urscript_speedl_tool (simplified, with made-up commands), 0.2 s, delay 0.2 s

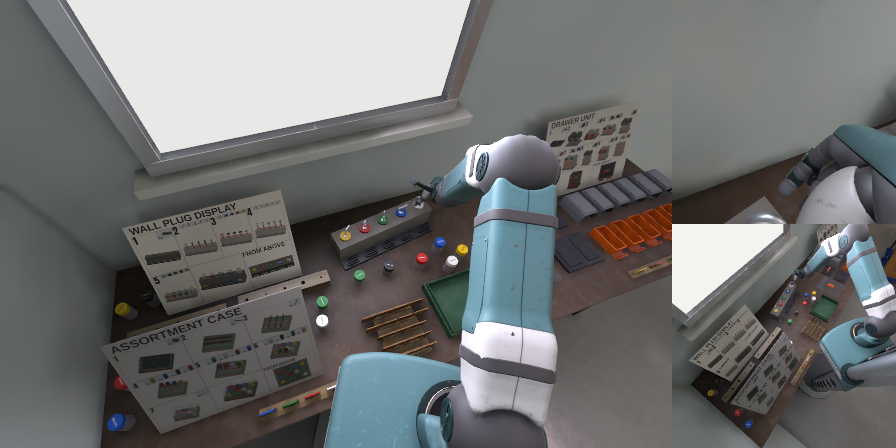R 291 775 659, -30 92 24, 62 0 79, 32, tips 16 14 125, 15 79 126, 6 43 73. Base. Camera 910, 0 82 58, 100 0 0

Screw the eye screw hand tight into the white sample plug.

speedl(in_tool([0.019, -0.001, -0.048, 0.06, -0.06, -0.05]), a=5)
rq_move(165)
set_thumb([0.000, 0.000, 0.000])
set_index([0.000, 0.000, 0.000])
set_middle([0.000, 0.000, 0.000])
set_base([0.000, 0.000, 0.00])
